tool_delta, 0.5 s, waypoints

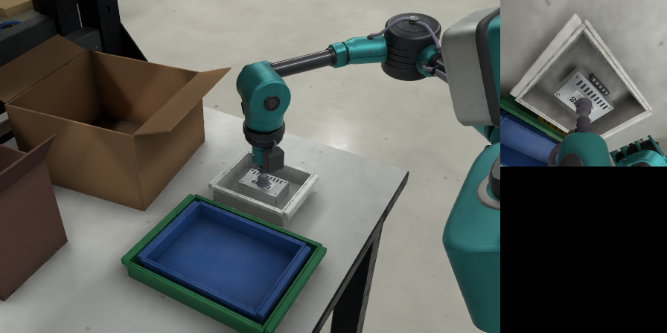R 22 609 759, 0 100 0, 86 0 50, 40. Camera 642, 0 60 80, 100 0 0

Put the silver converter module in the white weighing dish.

R499501491500500500500
